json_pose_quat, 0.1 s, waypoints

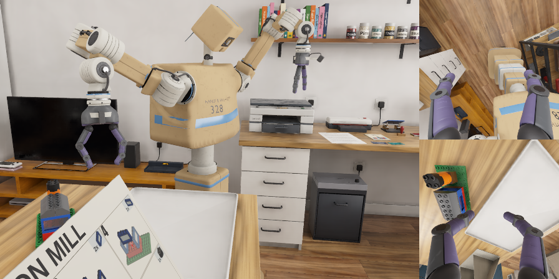R 61 -612 161, 10 -7 -99, 59 81 0, 54, tips 0 -36 146, 0 35 146. L 343 222 306, 0 0 -100, 0 -100 0, 126, tips 0 75 146, 0 -74 147. Base. Camera 731 -1224 437, -48 84 -24, 87 50 1
{"right": {"position": [0.061, -0.612, 0.161], "rotation": [0.056, 0.307, 0.950, -0.019], "gripper": 0.054, "thumb": [0.000, -0.036, 0.146], "index": [0.000, 0.035, 0.146]}, "left": {"position": [0.343, 0.222, 0.306], "rotation": [0.000, -1.000, 0.000, 0.001], "gripper": 0.126, "thumb": [0.000, 0.075, 0.146], "index": [0.000, -0.074, 0.147]}, "base": [0.000, 0.000, 0.000]}

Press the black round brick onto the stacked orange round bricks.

{"right": {"position": [0.066, -0.610, 0.162], "rotation": [0.057, 0.311, 0.949, -0.021], "gripper": 0.055}}
